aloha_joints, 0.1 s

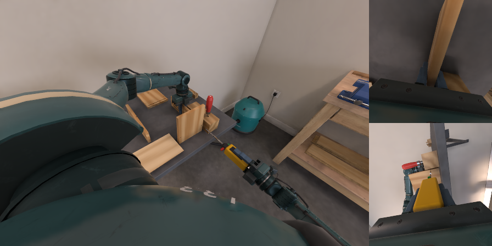R joints 46 22 -89 73 12 32 -53, 451 95 47, 18 98 0, 0 0 -100, 42. L joints 68 55 -82 58 84 -75 -97, 521 476 29, -1 1 -100, 98 -18 -1, 15. Torso joints 436. Base. Head 43 46. Camera 89 55 545, 51 47 -72, 68 -73 0
[1.183, 0.951, -1.434, 1.007, 1.469, -1.306, -1.700, 0.13, 0.798, 0.390, -1.549, 1.273, 0.203, 0.564, -0.932, 0.38, 0.436, 0.000, 0.000, 0.000, 0.750, 0.801]

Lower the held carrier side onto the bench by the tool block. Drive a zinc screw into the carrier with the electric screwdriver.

[1.169, 0.939, -1.432, 0.984, 1.473, -1.293, -1.713, 0.00, 0.799, 0.388, -1.549, 1.269, 0.204, 0.567, -0.931, 0.29, 0.436, 0.000, 0.000, 0.000, 0.750, 0.800]
